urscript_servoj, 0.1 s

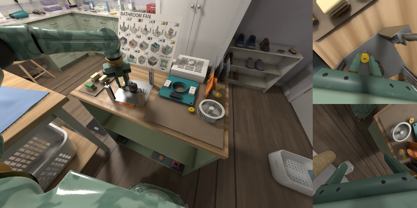R joints 150 68 -107 108 -120 141 -163, 418 -359 1114, 0 0 -100, 50 87 0, 110. L joints 118 48 -114 90 128 -93 106, 560 299 898, 0 0 -100, 63 -77 0, 25. Torso joints 236. Base. Head 14 51. Camera 185 19 1264, 61 16 -78, 25 -97 0
servoj([2.6136, 1.1783, -1.8754, 1.8890, -2.0857, 2.4641, -2.8374]) # right
rq_move(0) # right
servoj([2.0618, 0.8303, -1.9970, 1.5701, 2.2391, -1.6177, 1.8473]) # left
rq_move(197) # left
set_torso([0.236])
set_base([0.000, 0.000, 0.0000])
set_head([0.2489, 0.8872])

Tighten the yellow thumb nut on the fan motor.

servoj([2.6126, 1.1781, -1.8756, 1.8885, -2.0857, 2.4632, -2.8372]) # right
servoj([2.0098, 0.8409, -1.9185, 1.5624, 2.2238, -1.6700, 1.4791]) # left
rq_move(203) # left
set_base([0.000, 0.000, -0.0002])
